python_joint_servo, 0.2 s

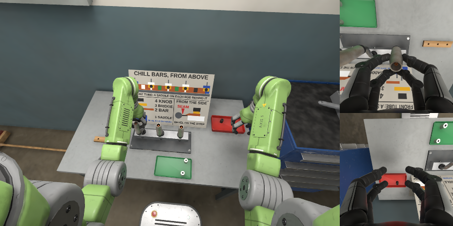R joints 13 -23 91 43 124 142 21, 472 -288 1024, 1 0 -100, -1 100 0, 40, tips 18 -28 147, 18 28 147, -18 28 146, -18 -28 146. L joints 1 -15 68 55 126 140 35, 494 203 966, 0 0 -100, 0 100 0, 20, tips 19 17 145, 18 -19 145, -18 -4 146, -18 4 146. Torso joints 802. Base. Head 5 55. Camera 102 5 1638, 57 5 -82, 9 -100 0
right.servo_j([0.226, -0.408, 1.591, 0.744, 2.169, 2.486, 0.362])
right.gripper.move(0.040)
right.move_thumb(0.018, -0.028, 0.147)
right.move_index(0.018, 0.028, 0.147)
right.move_middle(-0.018, 0.028, 0.146)
right.move_ring(-0.018, -0.028, 0.146)
left.servo_j([0.015, -0.254, 1.186, 0.965, 2.204, 2.439, 0.616])
left.gripper.move(0.020)
left.move_thumb(0.019, 0.017, 0.145)
left.move_index(0.018, -0.019, 0.145)
left.move_middle(-0.018, -0.004, 0.146)
left.move_ring(-0.018, 0.004, 0.146)
torso.move(0.802)
base.move(0.000, 0.000, 0.000)
head.move(0.086, 0.959)

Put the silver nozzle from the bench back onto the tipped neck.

right.servo_j([0.225, -0.403, 1.589, 0.741, 2.169, 2.486, 0.362])
left.servo_j([0.014, -0.254, 1.180, 0.970, 2.210, 2.432, 0.623])
left.gripper.move(0.005)
left.move_thumb(0.018, -0.015, 0.128)
left.move_index(0.019, 0.025, 0.117)
left.move_middle(-0.018, 0.038, 0.110)
left.move_ring(-0.018, -0.038, 0.110)
head.move(0.087, 0.959)
